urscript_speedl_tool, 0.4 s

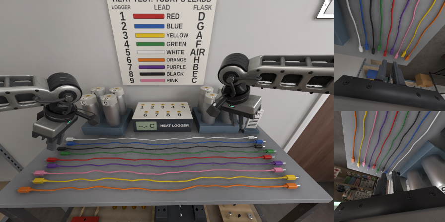R 245 263 347, 40 90 16, -61 14 78, 16. L -354 297 286, -49 87 -4, 2 -4 -100, 16. Base. Head -3 31. Camera 1198, 0 52 85, 100 0 0

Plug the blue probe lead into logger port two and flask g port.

speedl(in_tool([-0.120, -0.053, 0.151, 0.24, -0.23, 0.65]), a=5) # right
rq_move(219) # right
speedl(in_tool([-0.027, -0.114, 0.055, 0.04, -0.20, -0.02]), a=5) # left
rq_move(218) # left
set_base([0.000, 0.000, 0.000])
set_head([0.00, 0.00])
